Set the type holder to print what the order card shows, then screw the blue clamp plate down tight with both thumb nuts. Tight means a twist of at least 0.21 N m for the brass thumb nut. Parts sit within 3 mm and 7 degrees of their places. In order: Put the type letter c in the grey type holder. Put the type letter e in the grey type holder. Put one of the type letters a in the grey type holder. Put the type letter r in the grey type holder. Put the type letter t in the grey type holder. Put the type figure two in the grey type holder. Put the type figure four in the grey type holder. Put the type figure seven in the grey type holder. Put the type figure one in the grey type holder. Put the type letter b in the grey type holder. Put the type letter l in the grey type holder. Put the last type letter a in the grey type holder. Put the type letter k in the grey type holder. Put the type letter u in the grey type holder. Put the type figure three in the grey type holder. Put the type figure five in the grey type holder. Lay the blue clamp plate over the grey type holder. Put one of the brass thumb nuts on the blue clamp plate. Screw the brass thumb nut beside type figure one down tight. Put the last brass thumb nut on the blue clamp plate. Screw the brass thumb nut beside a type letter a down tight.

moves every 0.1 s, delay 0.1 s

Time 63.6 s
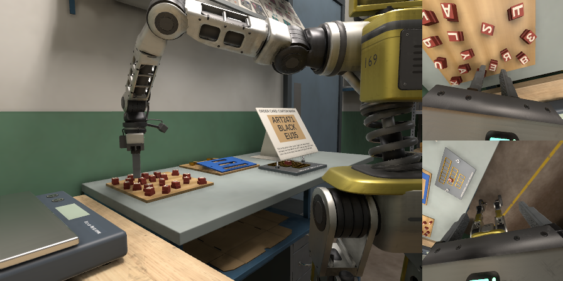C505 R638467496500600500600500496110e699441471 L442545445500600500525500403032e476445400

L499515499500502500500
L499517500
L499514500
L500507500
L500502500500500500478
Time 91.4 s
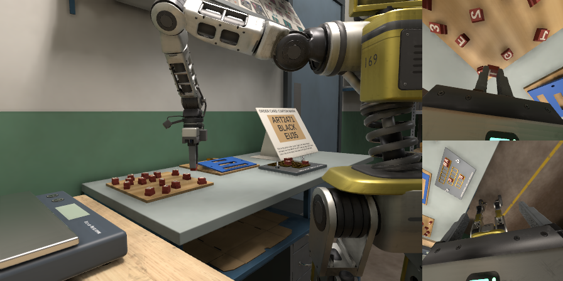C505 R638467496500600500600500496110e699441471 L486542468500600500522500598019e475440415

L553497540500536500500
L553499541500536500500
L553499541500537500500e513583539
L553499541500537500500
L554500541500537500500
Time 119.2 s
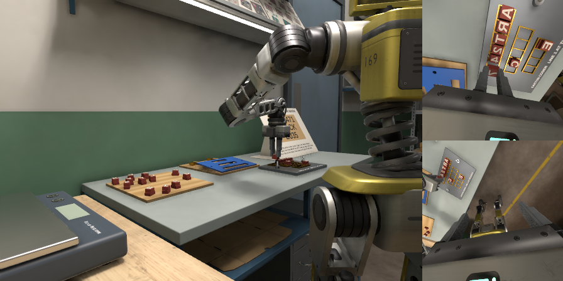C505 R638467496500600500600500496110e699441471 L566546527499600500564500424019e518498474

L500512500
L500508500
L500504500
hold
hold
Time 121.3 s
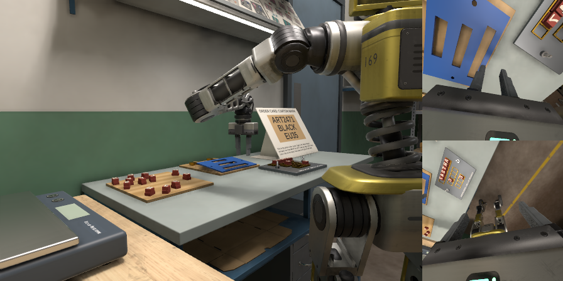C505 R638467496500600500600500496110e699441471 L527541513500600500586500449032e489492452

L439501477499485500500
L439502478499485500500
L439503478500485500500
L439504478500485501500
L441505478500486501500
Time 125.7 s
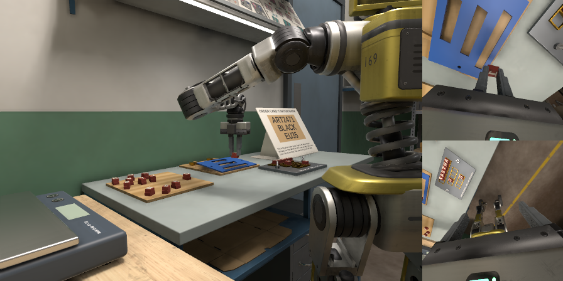C505 R638467496500600500600500496110e699441471 L525540511500600500586500449019e488492450

L558503520500515500500
L556503519501515500500
L551503517501513500500
L538504513500510499500
L524504509500506499500
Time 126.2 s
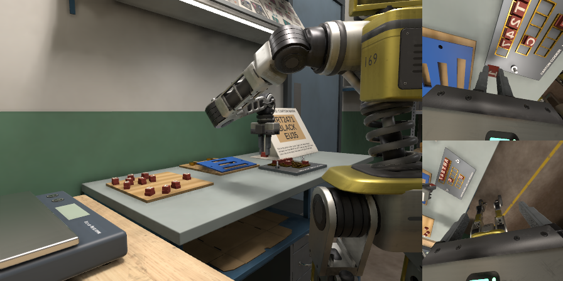C505 R638467496500600500600500496110e699441471 L556542521499600500569500427019e508498468

L511502504501503500500
hold
hold
hold
L500500500
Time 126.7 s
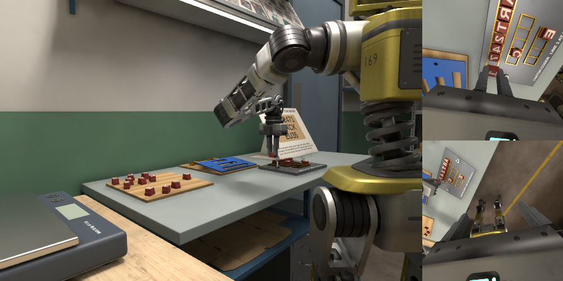C505 R638467496500600500600500496110e699441471 L562543523500600500564501423019e514499471

hold
L500504500
L500512501
L500516501499499499500
L500516501
L500513500500500500500
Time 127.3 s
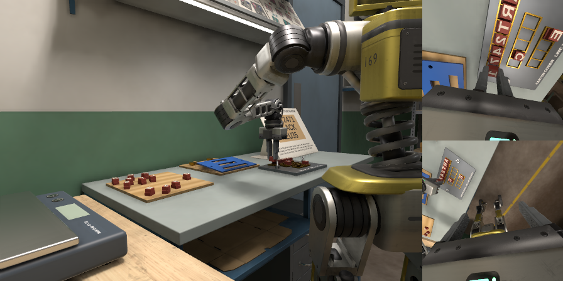C505 R638467496500600500600500496110e699441471 L562548524500600499565499424019e514500471

L500510500
L500507500
hold
hold
hold
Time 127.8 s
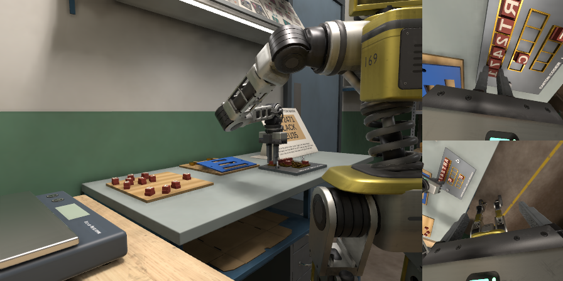C505 R638467496500600500600500496110e699441471 L562551524500600499565499424019e514501470

hold
L500500500500500500514
L500500500500500500513
hold
hold
L500494500
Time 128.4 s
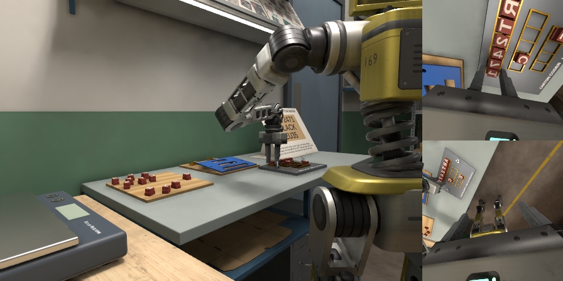C505 R638467496500600500600500496110e699441471 L562551524500600499565500424032e514501470

L500484500
L496480496500497500500
L488485489500493499500
L475490479499486499500
L462492467499479498500
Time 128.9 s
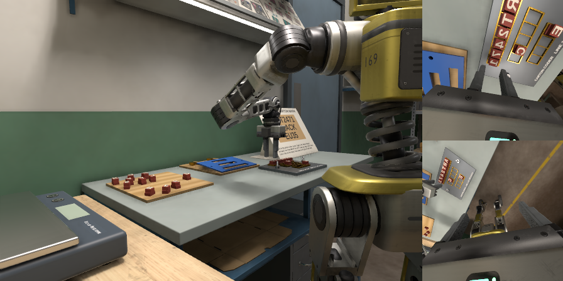C505 R638467496500600500600500496110e699441471 L559544520501600500570499429032e511499469

L453493459499474498500
L450494455498471498500
L450496455497471497500
L449497455497471497500
L451498456497472498500
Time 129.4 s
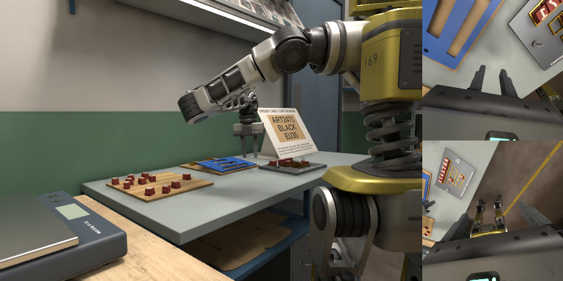C505 R638467496500600500600500496110e699441471 L533541498506600499596494472032e487494446

L455498460496475498500
L459499463496477498500
L460499465497477499500
L460499464497477499500
L457499462496476499500e510431482
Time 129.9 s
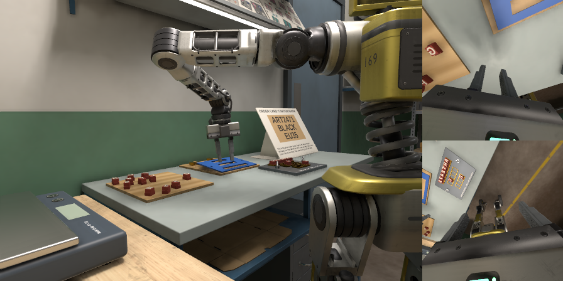C505 R638467496500600500600500496110e699441471 L509540477510599496598491519032e472458423

L452500459496473499500
L449501457496472499500
L448502455495472499500
L449503455495471499500
L449504455494471499500
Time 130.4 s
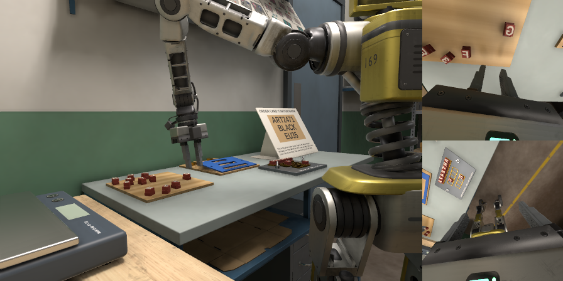C505 R638467496500600500600500496110e699441471 L482541454515599495575492566032e479431413

L451505456494473499500
L453506458494474499500
L462506465495478499500
L474506476496485500500
L485505487497492500500
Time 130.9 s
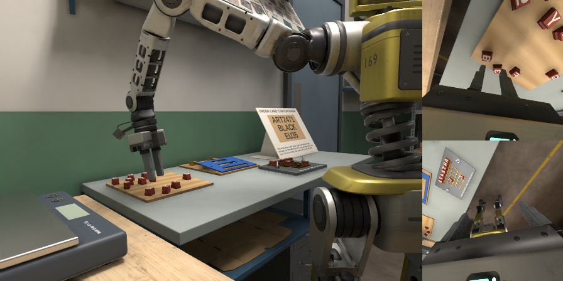C505 R638467496500600500600500496110e699441471 L458544433520598494536499593032e479432407

L494503494
hold
hold
hold
L501507501501500501500
L501514502
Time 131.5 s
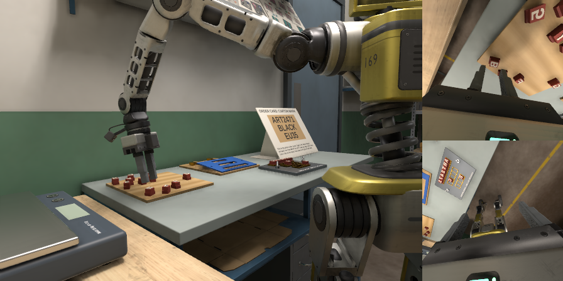C505 R638467496500600500600500496110e699441471 L455545430520598493532500595032e478434407

L501516501
L500514500
L500508500
L499503500500500500478
L500500500
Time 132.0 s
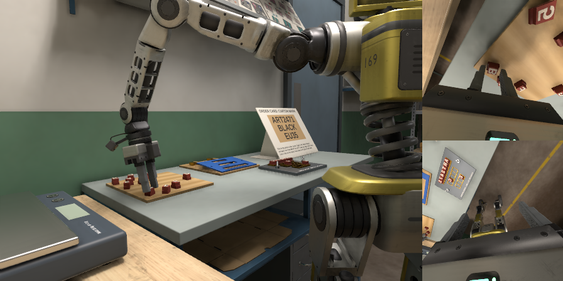C505 R638467496500600500600500496110e699441471 L455551431519598494532500595032e476438409

hold
hold
L500498500
L500489500
L501480501
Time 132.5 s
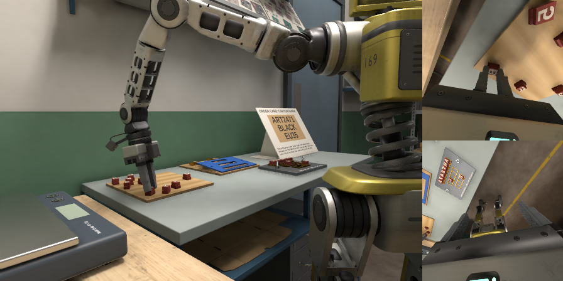C505 R638467496500600500600500496110e699441471 L455551431520598494532500595019e476438409

L508478507500504501500e507484492
L519482514501509501500e507484495
L533487525502514501500
L544491534503519501500
L550494539503523502500
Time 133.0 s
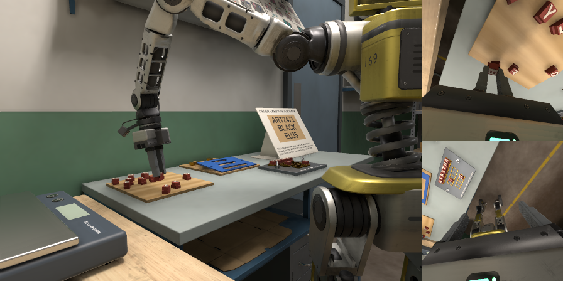C505 R638467496500600500600500496110e699441471 L464542437517598493544499590019e480429407

L552496540503524502500
L553498540502524501500
L553499540502524501500
L553500540502524501500e489526521
L551500539502523501500e485542518
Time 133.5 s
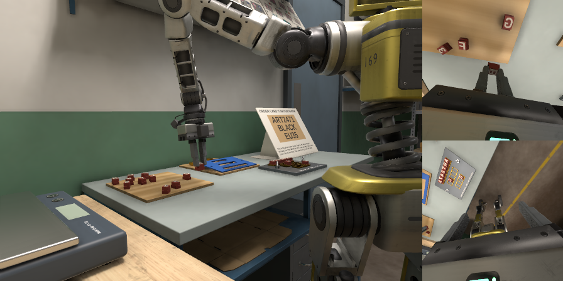C505 R638467496500600500600500496110e699441471 L492540458510599491579498562019e479429419

L539499531501517501500
L527499522501512501500
L521500517501510501500
L520500515501509500500
L520500516500509500500e503583498
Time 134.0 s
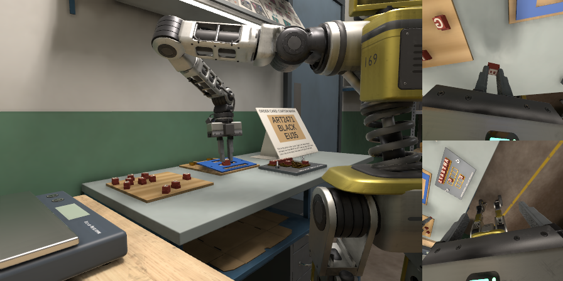C505 R638467496500600500600500496110e699441471 L512539473504599490594500534019e473454425

L525501520500511501500
L532501524500514502500
L535500526500516502500
L541500531499519501500
L549500537499522501500e537523559
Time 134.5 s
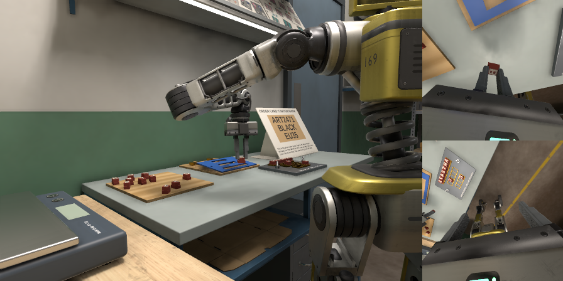C505 R638467496500600500600500496110e699441471 L527539484500599490599501512019e482494434

L553500540499524501500e536502564
L553501540499525501500e536488562
L553501540499524501500e540480558
L553501540498524500500e544474554
L553502540497524500500e550475547
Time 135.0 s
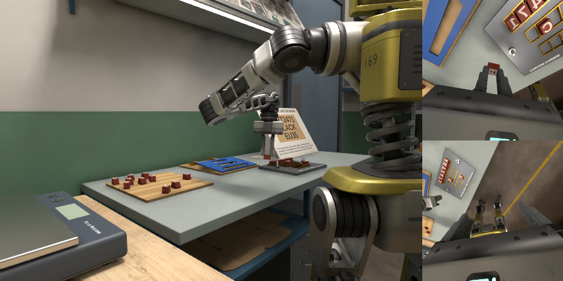C505 R638467496500600500600500496110e699441471 L555540505492599488595504468019e504495467

L552503540498523500500e559482539
L551503539498522500500e564488529
L548503536497521500500
L538503528497517499500
L525504519499511499500
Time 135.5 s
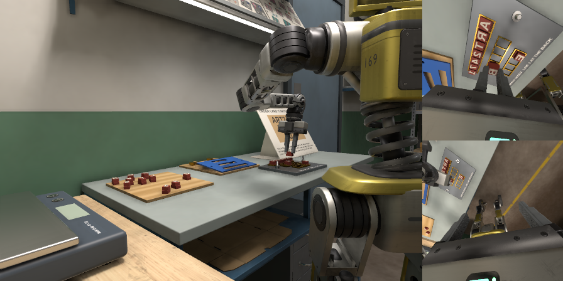C505 R638467496500600500600500496110e699441471 L583541526484598486572502431019e537485486

L512504509500506499500
L504502503
hold
hold
hold
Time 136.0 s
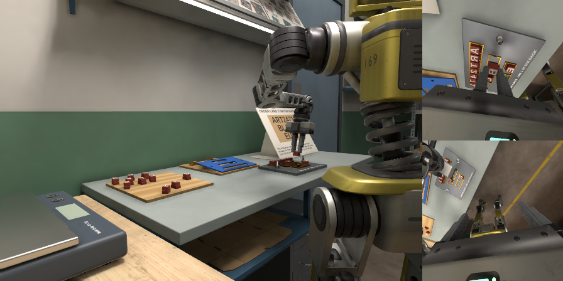C505 R638467496500600500600500496110e699441471 L590542531483598487564501423019e548483488

hold
L500501500
hold
L500501500
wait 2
L500507499
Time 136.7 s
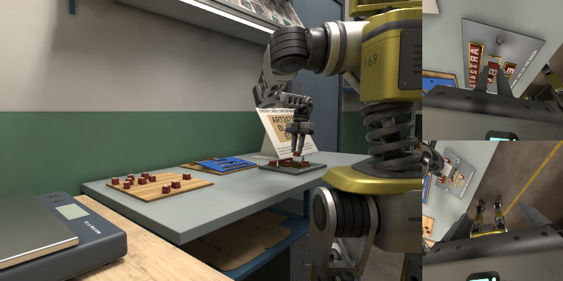C505 R638467496500600500600500496110e699441471 L590542531484598487564500423019e548483487

L500515499
L500517499
L500514500
L500511500
L500508500
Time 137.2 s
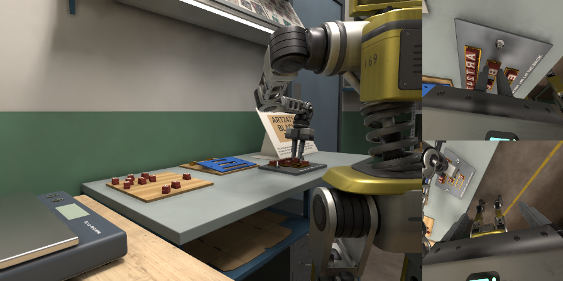C505 R638467496500600500600500496110e699441471 L590549531484598487564500423019e549486487

L500504500
hold
hold
L500501500500499500514
L500501500500499500513
hold
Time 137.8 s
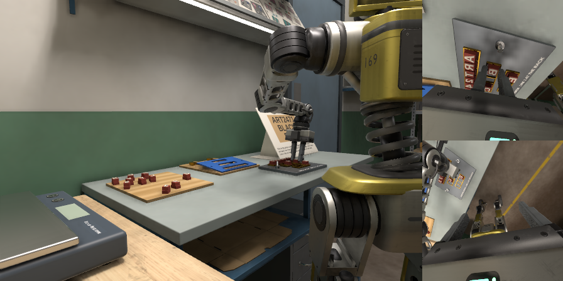C505 R638467496500600500600500496110e699441471 L590551531484598487565500424033e549486486

hold
L501494500
L501484500
L494481498500501500500
L484487493500501499500
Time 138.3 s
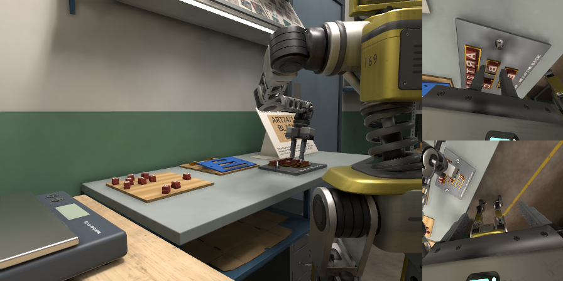C505 R638467496500600500600500496110e699441471 L590546531484598487565501424032e549485487

L470492487500501499500
L455494480500502498500
L444495475500503498500
L440495473501503498500
L439496473501502497500
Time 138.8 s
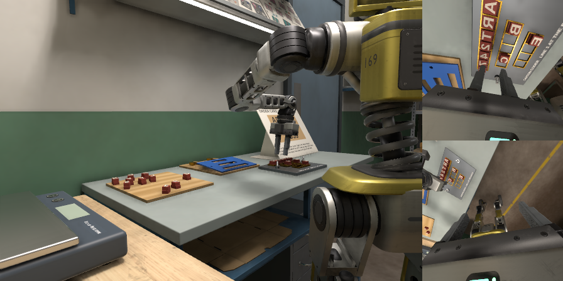C505 R638467496500600500600500496110e699441471 L567542521486598489562500421032e523485483

L439497473500502497500
L439498472500503498500
L439498472501503498500
L439499473501503498500
L439499474501503498500
